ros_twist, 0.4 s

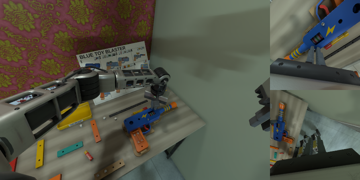R 321 -269 287, 0 0 -100, -26 -97 0, 15. L 494 -9 55, -1 1 -100, 22 97 1, 8. Base. Head 12 45. Camera 119 17 546, 69 15 -71, 21 -98 0

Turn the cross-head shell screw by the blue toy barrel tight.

right_twist: {linear: {x: 0.000, y: 0.000, z: 0.000}, angular: {x: 0.00, y: 0.00, z: 0.00}}
right_gripper: {position: 0.015}
left_twist: {linear: {x: -0.001, y: 0.001, z: 0.002}, angular: {x: 0.01, y: 0.00, z: -1.99}}
left_gripper: {position: 0.007}
cmd_vel: {linear: {x: 0.000, y: 0.000}, angular: {z: 0.000}}
head: {pan: 0.00, tilt: 0.00}
